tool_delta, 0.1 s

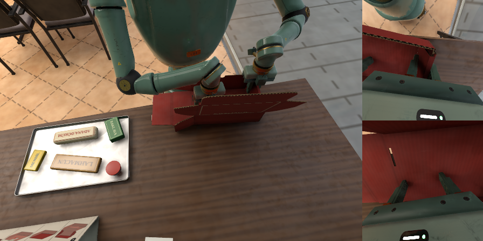R 78 667 451, 0 100 -1, 98 0 17, 81. L 269 641 513, 0 100 -1, 100 0 2, 21. Base. Camera 1482, -4 86 50, 100 5 0

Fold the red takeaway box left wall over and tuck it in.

R502499508500501499499 L499504502500500500497
